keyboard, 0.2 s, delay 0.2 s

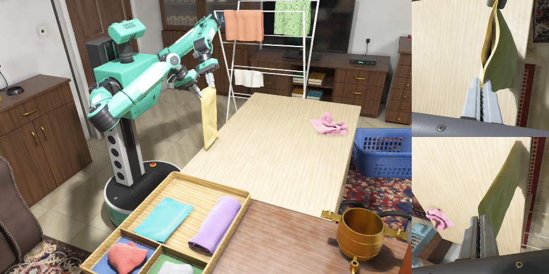R -70 586 1388, 54 84 10, -79 46 41, 2. L -11 587 1495, 18 80 -57, -78 47 41, 2. Base. Camera 1668, -3 51 86, 100 7 0

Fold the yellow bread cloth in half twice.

R> d14 f6 s6 x2 L> d13 f7 s7 x2
